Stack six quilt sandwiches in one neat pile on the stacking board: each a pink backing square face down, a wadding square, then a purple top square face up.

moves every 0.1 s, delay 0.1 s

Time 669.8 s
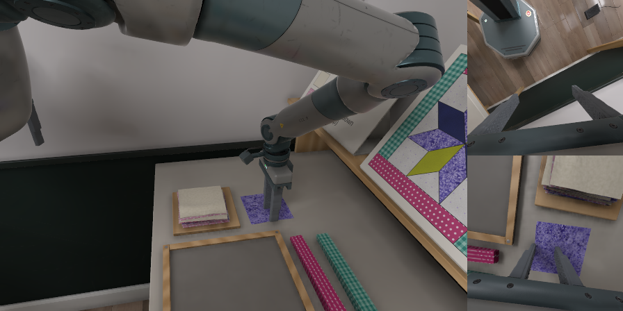C531 R528650418501600500479500598044e559526362 L350604442500600499401501516128e282567401

hold
hold
R499499500
R498498500
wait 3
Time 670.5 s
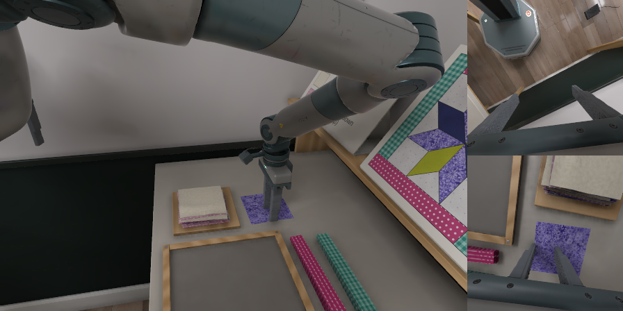C531 R528650419501600500479500598044e559526363 L350604442500600499401500516128e282567401

hold
R499499501
R499500502
R498500503
R498500502
R498501501
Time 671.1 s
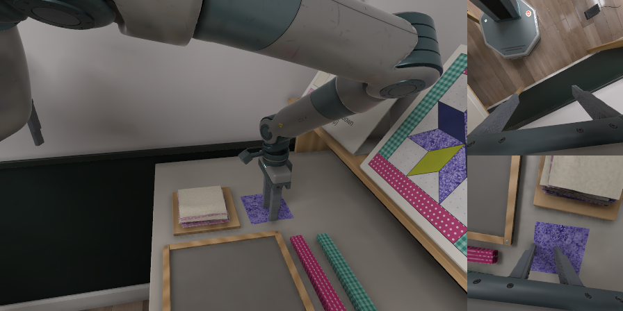C531 R527650419501600500479500598044e559526363 L350604442500600499401500516128e282567401

R499501500
R499502500
hold
R500502500
R500503500
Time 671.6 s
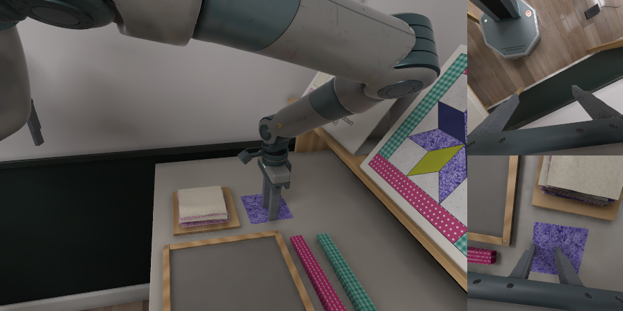C531 R527650420501600501479500598044e559527364 L350604442500600499401501516128e282567401

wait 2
R500503499500500500490
R500503499500500500490
R500503499500500500503
hold
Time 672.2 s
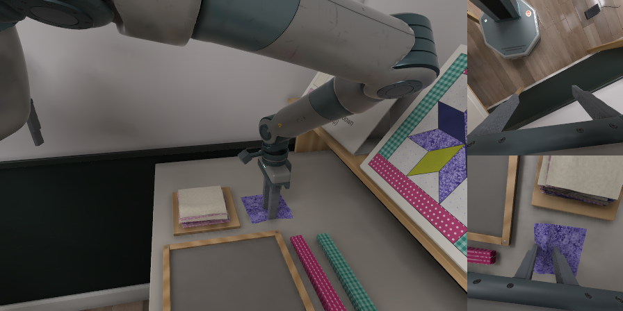C531 R527650420501600501479499598035e559527364 L349605442500600499401501516128e282567401

R500503498500500500492
hold
hold
hold
R500503498500500500495
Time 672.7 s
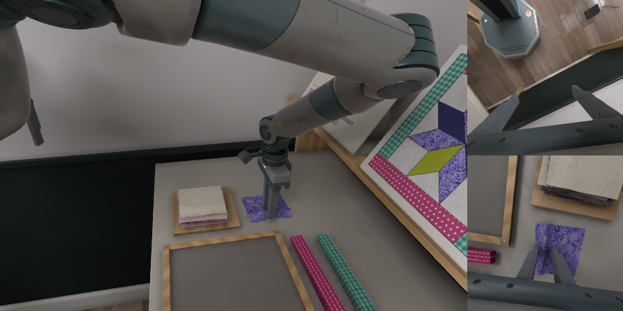C531 R527650420500600501479499598030e559527364 L350605442500600499401501516128e282567401

hold
hold
hold
R499502499499500500494
R499502498499500500490
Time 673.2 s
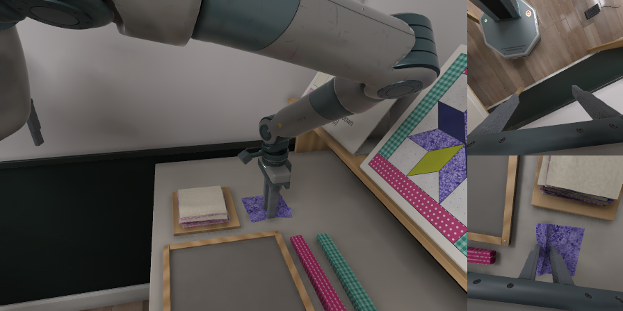C531 R527650420500600501480499598019e559527364 L350605442500600499401501516128e282567401

R499501499500500500493
R499500498
hold
hold
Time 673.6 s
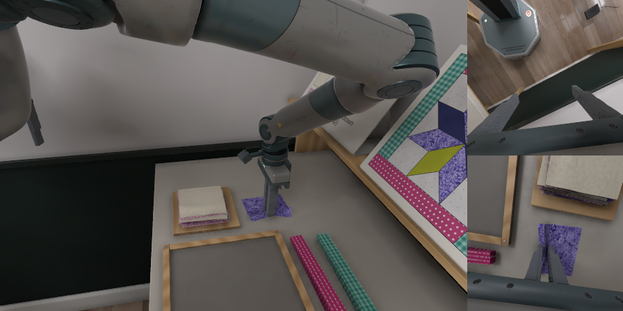C531 R527650420500600501480499598012e559527363 L350605442500600499401501516128e282567401

hold
R500500499500500500495
hold
R500500499500500500495
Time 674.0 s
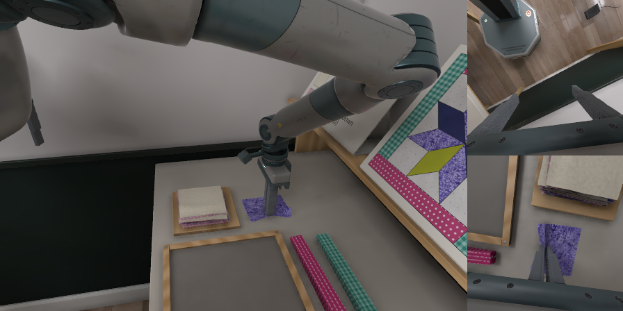C531 R527650420500600501480499598005e559527363 L350604442500600499401501516128e282567401

hold
hold
hold
R499489501
R499478502
